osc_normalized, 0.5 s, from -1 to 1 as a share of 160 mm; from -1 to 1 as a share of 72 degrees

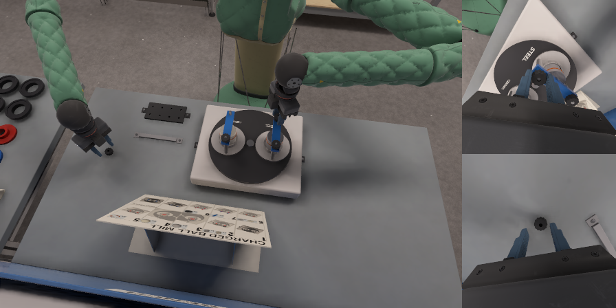R 824 -373 47, 0 0 -100, -93 37 0, 44. L 607 208 182, 0 0 -100, 82 57 0, 29. Base. Camera 1129 196 903, -43 -12 -89, -28 96 0

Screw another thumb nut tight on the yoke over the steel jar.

[0.000, 0.000, 0.000, 0.000, 0.000, 0.000, 0.20, 0.000, -0.001, -0.005, -0.001, 0.000, 0.091, 0.21, 0.000, 0.000, 0.000]
